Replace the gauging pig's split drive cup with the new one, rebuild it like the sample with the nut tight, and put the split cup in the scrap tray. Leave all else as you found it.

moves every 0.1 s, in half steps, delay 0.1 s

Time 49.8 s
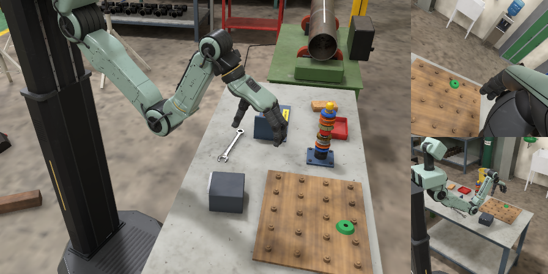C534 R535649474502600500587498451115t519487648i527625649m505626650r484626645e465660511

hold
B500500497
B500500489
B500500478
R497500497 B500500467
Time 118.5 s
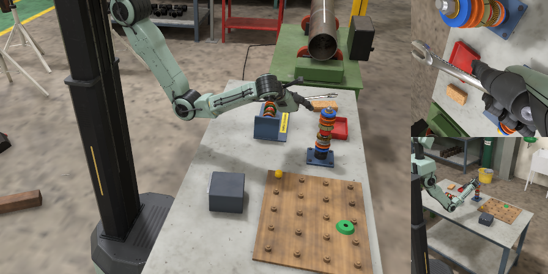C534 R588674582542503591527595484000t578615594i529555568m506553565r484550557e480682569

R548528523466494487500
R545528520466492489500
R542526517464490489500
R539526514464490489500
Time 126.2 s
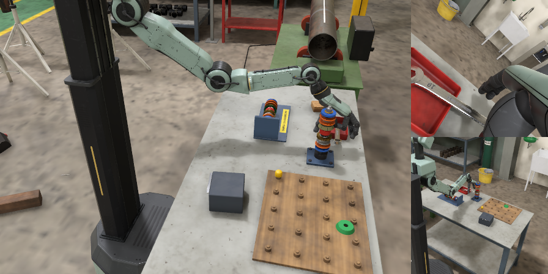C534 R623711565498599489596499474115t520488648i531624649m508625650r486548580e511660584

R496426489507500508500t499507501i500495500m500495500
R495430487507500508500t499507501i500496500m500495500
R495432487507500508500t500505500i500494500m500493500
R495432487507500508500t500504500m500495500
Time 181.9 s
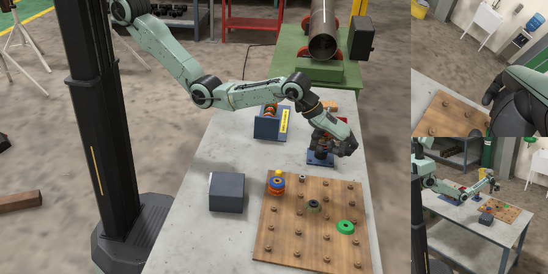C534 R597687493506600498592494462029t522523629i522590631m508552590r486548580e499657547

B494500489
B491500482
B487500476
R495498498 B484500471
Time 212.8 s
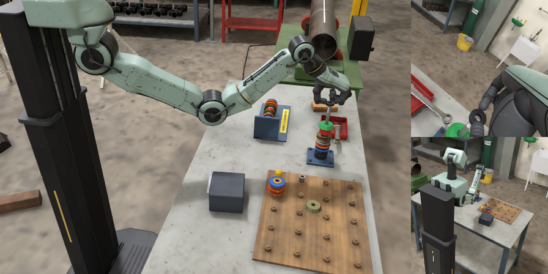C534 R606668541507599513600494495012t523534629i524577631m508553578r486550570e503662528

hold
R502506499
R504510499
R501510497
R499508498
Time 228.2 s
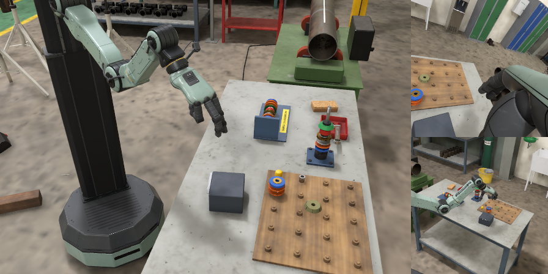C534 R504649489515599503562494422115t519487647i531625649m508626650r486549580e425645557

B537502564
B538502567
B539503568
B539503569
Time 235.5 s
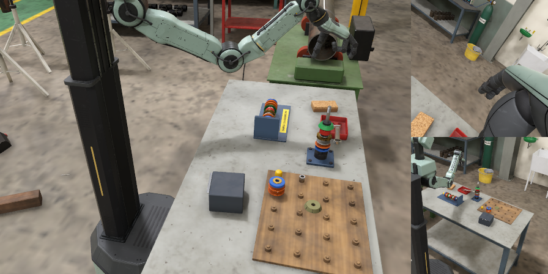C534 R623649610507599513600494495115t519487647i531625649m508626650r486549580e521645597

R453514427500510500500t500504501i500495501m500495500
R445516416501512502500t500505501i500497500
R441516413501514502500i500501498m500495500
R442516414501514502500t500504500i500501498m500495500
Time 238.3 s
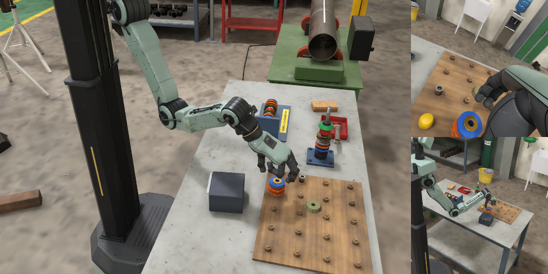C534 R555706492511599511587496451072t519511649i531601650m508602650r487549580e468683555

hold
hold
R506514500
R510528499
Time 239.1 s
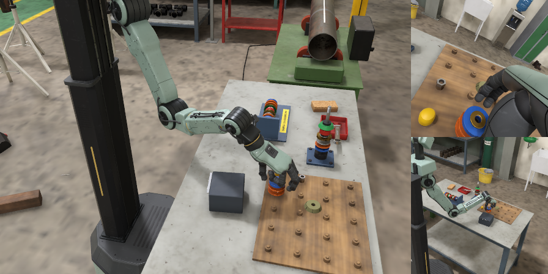C534 R557713492511599511587496451072t519511649i531601650m508602650r487549580e468684555

R498532501
R498530501
R500518500
R500504500
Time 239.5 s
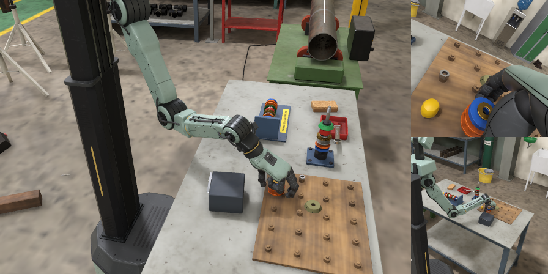C534 R556720492511599511587496451072t519511649i531601650m508602650r487549580e466685557

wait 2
Rt500501500i500498500m500498500
Rt500505500i500495500m500495500
Ri500495500m500495500
Rt500504500i500495500m500495500
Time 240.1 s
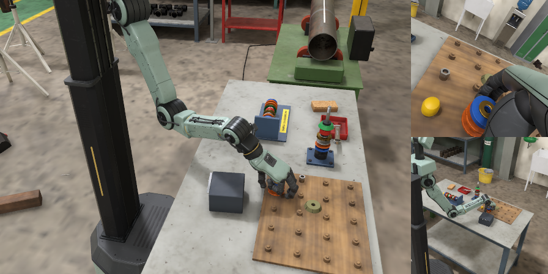C534 R556720492511599511587496451066t519513649i531598650m508599650r487549580e466685557

Rt500504500i500495500m500495500
Rt500504500i500495500m500495500
Rt500504500i500495500m500495500
Rt500504500i500495500m500495500
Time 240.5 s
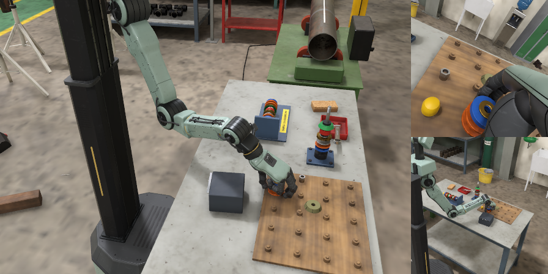C534 R556720492511599511587496451057t520518649i531593650m508594650r487549580e466685557

Rt500504500i500495500m500495500
Rt500499500i500499500m500499500
Rt500503500i500499500m500499500r500500499
Rt500508499i499497499m500497499r500500496
hold
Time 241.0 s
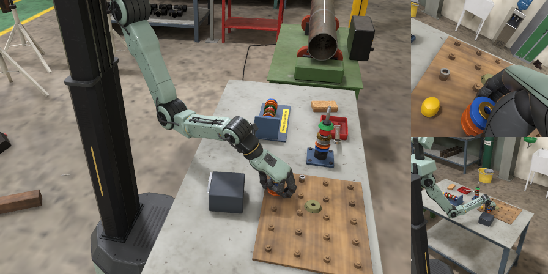C534 R556720492511599511587496451051t520520649i531589650m508590650r487549578e466685557

Rt500509499i499495500m500495499r500500496
Rt501508499i500495500r500500497
R500494500r500500497
R500488500r500500497
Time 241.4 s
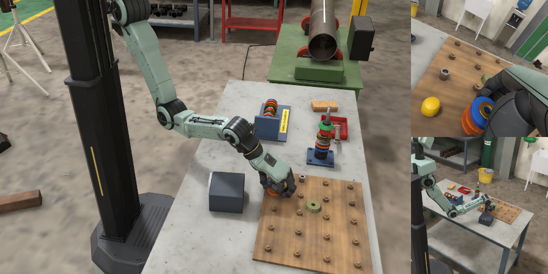C534 R556720492511599511587496451050t519521649i531589650m508590650r487549574e466685557

R500486500r500501497
R500486500
Rr500501497
hold
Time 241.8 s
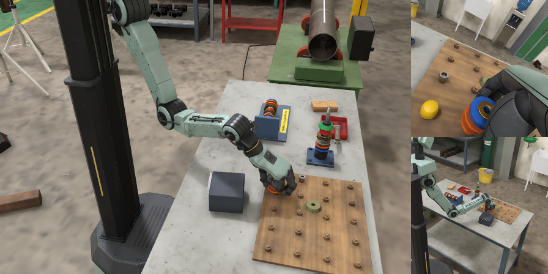C534 R556718492511599510587495451050t520520649i531589650m508589650r487550571e466684557

R501500502
Rr500501498
R500494500
R503478501
R508458506500498500500
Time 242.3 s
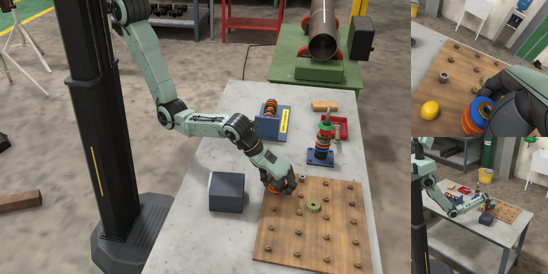C534 R556717492511599511587496451050t520520649i531589650m508589650r487551567e467684556

R524440521500494500500
R539428539500492500500
R546424547500490500500
R549426548502488499500
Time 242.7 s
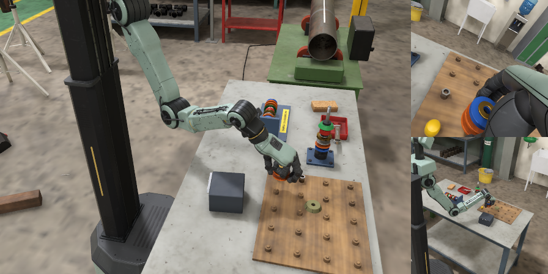C534 R561705497511599511589495454050t520520649i531588650m508589650r487551567e471682555

R549424548502488499500
R549424548502490499500
R550424550502490499500
R550426550502490499500
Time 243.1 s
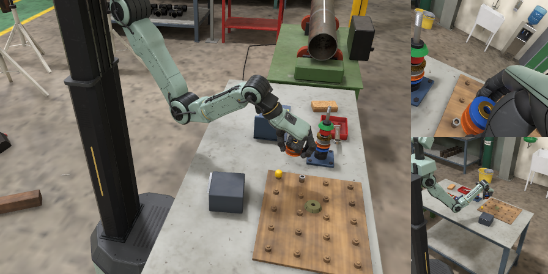C534 R572688508510599512592495461050t520520649i531588650m508589650r487551567e481676554

R550428550500490500500
R550430550500490500500
R552438552501490497500
R555450553501492497500
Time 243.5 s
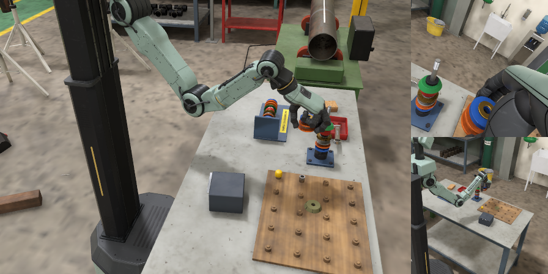C534 R583672519509599513595495469050t520520649i531588650m508589650r487551567e492668554

R558466556
R559478560500498500500
R557492560
R555500555
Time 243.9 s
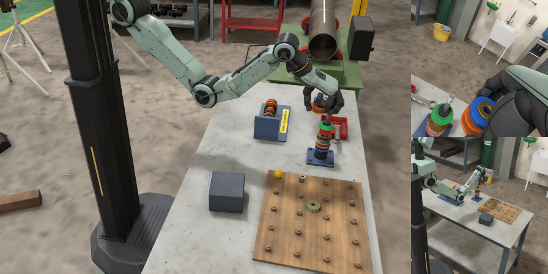C534 R596664532509599514596495472050t520520649i531588650m508589650r487551567e502661558

R543510544
R530516530
R514512514
hold
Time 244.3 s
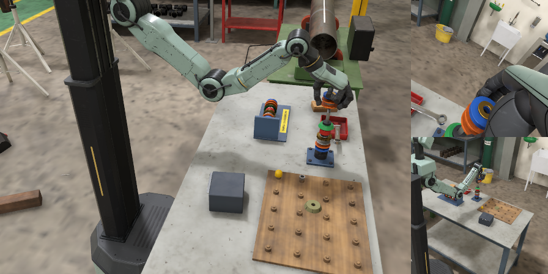C534 R606666541509599514596495473050t520520649i531588650m508589650r487551567e506659563

hold
hold
R500500500
R500502500
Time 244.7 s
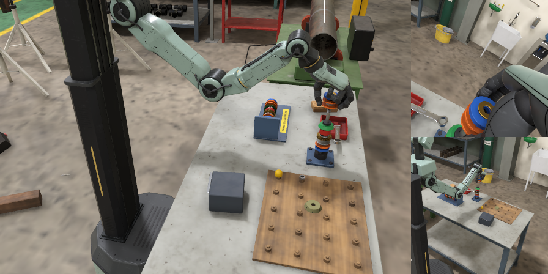C534 R606666542509599514596495473050t520520649i531588650m508589650r487551567e506659564

R501504502
R501504502
hold
hold
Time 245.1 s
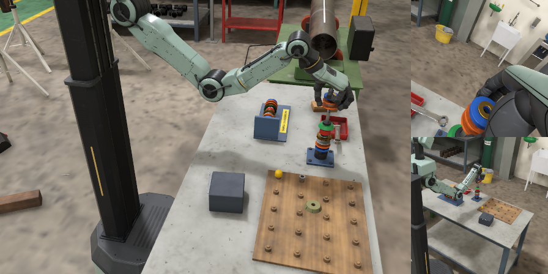C534 R607667542509599514596495473050t520520649i531588650m508589650r487551567e506659564

hold
R498500501
R498504501
R500506500
R500506500
hold
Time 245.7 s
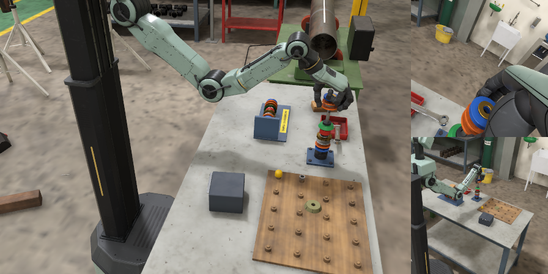C534 R606668542509599514596495473050t520520649i531588650m508589650r487551567e506660564

hold
hold
R501508502
R501518502
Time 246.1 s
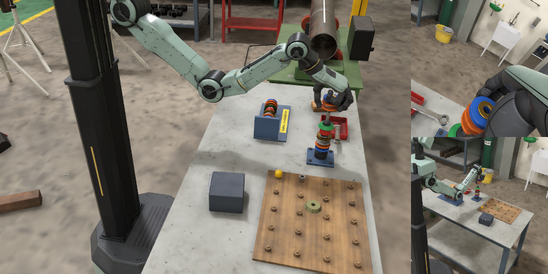C534 R606669542509599514596495473050t520520649i531588650m508589650r487551567e505660565

R500528500
R500530500
R500532500
R500530500
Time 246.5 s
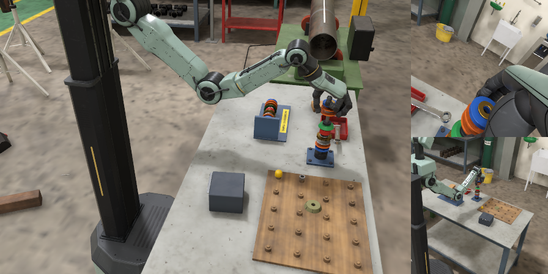C534 R606675542509599514596495473050t520520649i531588650m508589650r487551567e504662565

R500530500
R500530500
R500526500
R500520500
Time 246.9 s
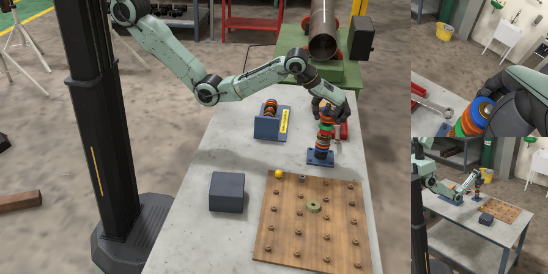C534 R607683542509599514596495473050t520520649i531588650m508589650r487551567e501665566

R500510500
Rt501506499i499497499m500497499r500501500
Rt500502500i500499500m500499500
Rt500499500i500501500m500501500r500499500
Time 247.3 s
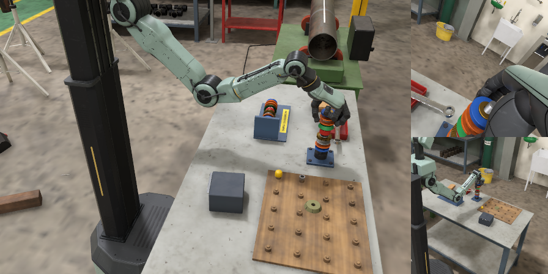C534 R607684542509599514596495473051t520519649i531589650m508590650r487552567e501666566

Rr500499500
Rt500499500i500501500m500501500
Rt500499500i500501500m500501500
Rt500497500i500503500m500503500
Rt500494500i500508500m500507500r500499504
Rt500492500i500511500m500510500r500499506
Rr500499506
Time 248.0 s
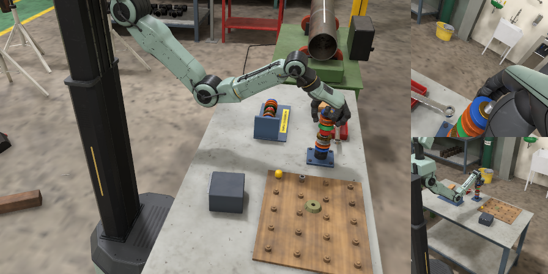C534 R607684542509599514596495473059t520516649i531593650m508594650r487550568e501666566

Rt500497500r500499507
Rr500499506
hold
Rr500500502
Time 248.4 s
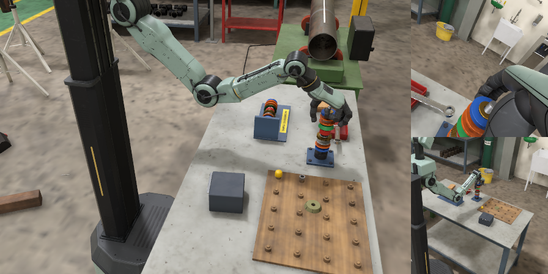C534 R607684542509599514596495473072t519510649i531602650m508601650r487548578e501666566

Rr500500501
Rr500500501
hold
R498496501
R498480501
R500460500
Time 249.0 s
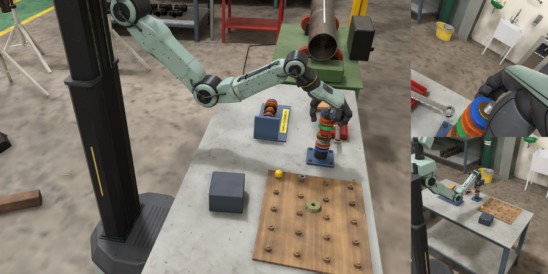C534 R606683542509599514596495473072t519510649i531602650m508601650r487548580e501666566

R500442500
R500432500
R500432500
R499438496
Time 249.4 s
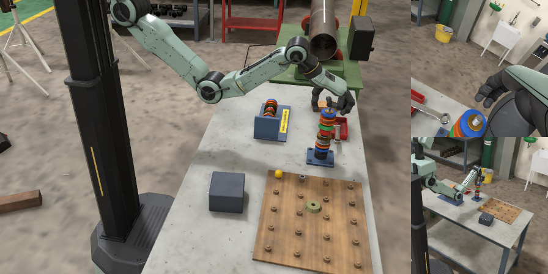C534 R606670542510599513596494472072t519510649i531602650m508602650r487548580e504662565

R490464482
R477492466t500501500i500499500
R460510448t500504500i499499500m500498500r500500499
R451518434t500501500r499500500
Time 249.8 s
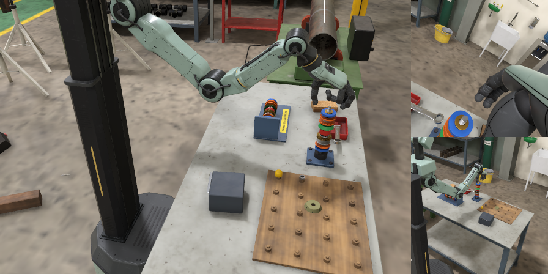C534 R603664537510599513596494473072t519510649i531601650m508602650r487548580e506658562

R451534433499502503500i500501500m500499500r500500501
R454548436495506504500t500504500i500498500m500498500r500500499
R462566448493508505500t500501500i500499500r501500500
R468578458493508505500t500504500i500496500m500495500
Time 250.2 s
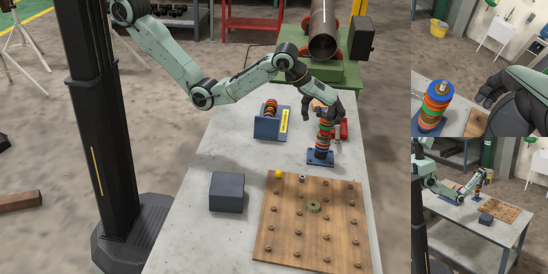C534 R591675521508599510595496469066t520514649i531600650m508599650r487548579e496665556

R472584463492510507500t500504500i500494500m500495500r500500501
R473586465491510505500t500506500i500491500m500494500
R476586468491510505500t500508500i500489500m500494500
R477584470493510505500t500510500i500494500m500494500
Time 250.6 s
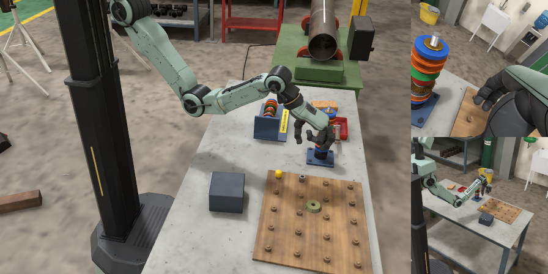C534 R586692514505600505593498463055t520518649i531593650m508593650r487548580e490671558

R480580473493506505500t500509500i500494500m500494500
R484574478494504502500t500503500i500496500m500494500
R488558485t500499500i500498500m500499500
R495538491498502501500t500504499i500496499m500497499r500500499
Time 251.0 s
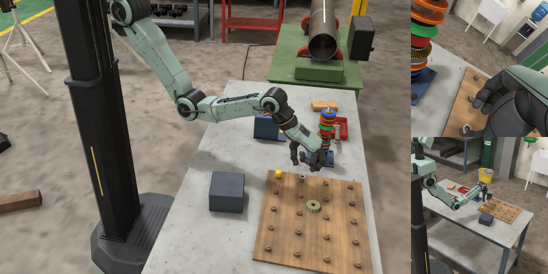C534 R582709508502600501591499459039t520527649i531585650m508585650r487548580e485676560

R497520497t500501500i500499500m500499500r499500500
Rt500502500i500498500m500498500r500500499
R500500500i500501500r500500501
hold
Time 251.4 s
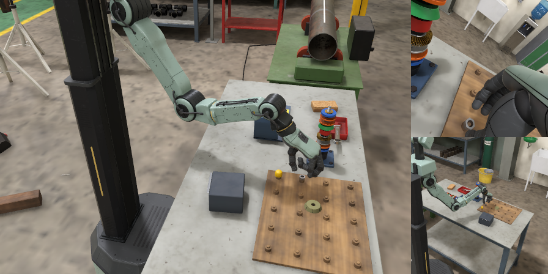C534 R581713507502600501591499459036t520528649i531583650m508584650r487548580e483677560

R500502500
R502514499500496500500
R503526501500492500500
R501530502
R500528500
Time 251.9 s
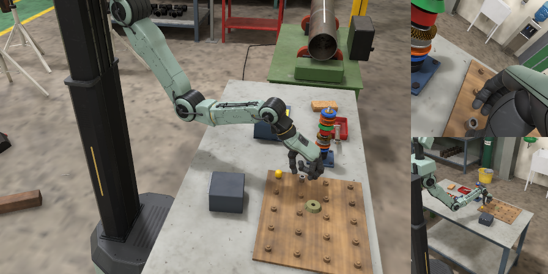C534 R581717507502600501592499462036t520528649i531584650m508584650r487548580e483678560

R500516500
hold
hold
Rt500502500i500499500m500498500
Rt500505500i500495500m500495500
